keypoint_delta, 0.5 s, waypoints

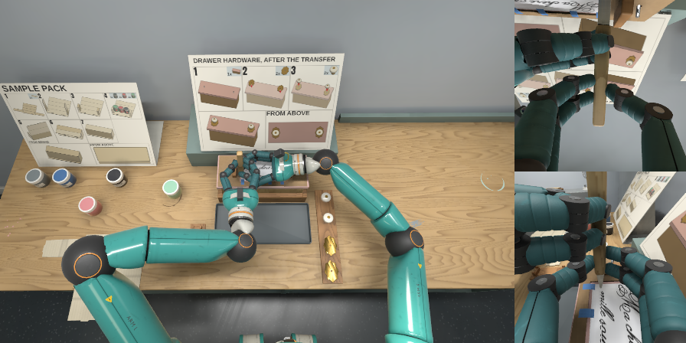R -43 781 365, -98 20 -1, -1 0 100, 8, tips 0 -13 144, 12 12 145, -12 11 145. L -48 730 357, -4 20 98, -100 -2 -4, 10, tips 0 14 145, 12 -13 146, -12 -13 145. Base. Camera 956, 0 91 42, 100 0 0

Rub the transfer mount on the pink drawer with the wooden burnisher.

R622503500500500507501500492t500523488i500481490m500482492 L624499502509500500490500500t500474487i500521490m500520490 B500500500
